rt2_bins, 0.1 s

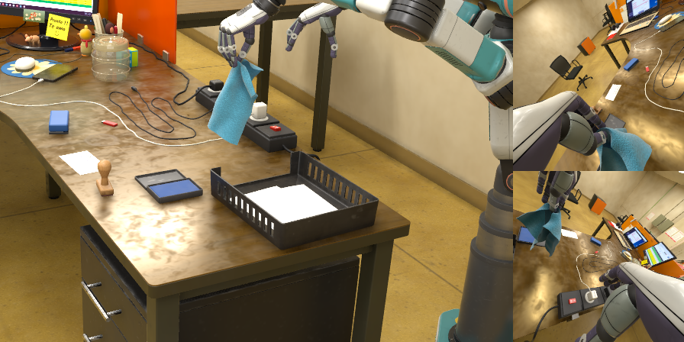R 547 79 271, 0 0 -100, 100 0 0, 93, tips 15 -10 122, 21 103 119, 4 105 123, -13 105 119, -28 101 98. L 679 299 289, 0 0 -100, -94 -34 0, 0, tips 15 -41 122, 20 -56 121, 4 -55 122, -12 -51 120, -28 -52 107. Camera 167 2120 858, 22 -89 -41, -96 -26 5

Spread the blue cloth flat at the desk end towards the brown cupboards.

0 128 128 128 128 128 128 0 128 128 128 128 128 128 128 128 128 128 128 128 128 128 128 128 128 128 128 128 128 255 128 128 128 128 128 128 128 128 128 128 128 128 128 128 128
